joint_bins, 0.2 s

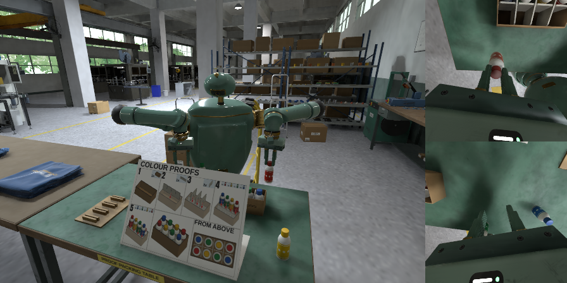R joints 134 60 -109 133 -104 106 -138, 369 -238 1020, 0 0 -100, -11 -99 0, 45. L joints 123 41 -101 117 140 -105 65, 433 160 1018, 0 0 -100, -65 -76 0, 22. Torso joints 266. Base. Camera 1319 -252 1432, -94 16 -31, 17 99 -1

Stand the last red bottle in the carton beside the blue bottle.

128 128 128 128 128 128 128 103 132 115 130 108 138 123 124 39 128 128 128 128
